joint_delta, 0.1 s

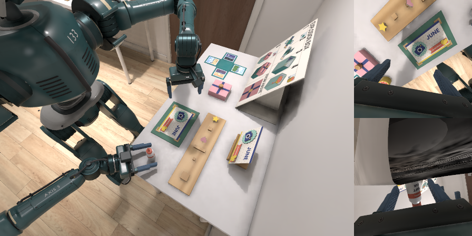R joints 42 52 -93 123 -43 -28 -87, 384 -30 33, 62 74 -27, -77 64 0, 72. L joints 92 59 -90 120 91 -91 12, 388 230 137, 0 0 -100, -76 -65 0, 110. Torso joints 363. Base. Camera 589 -162 634, -28 46 -84, 86 50 -2

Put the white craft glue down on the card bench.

R490529504523486504507517 B500500500
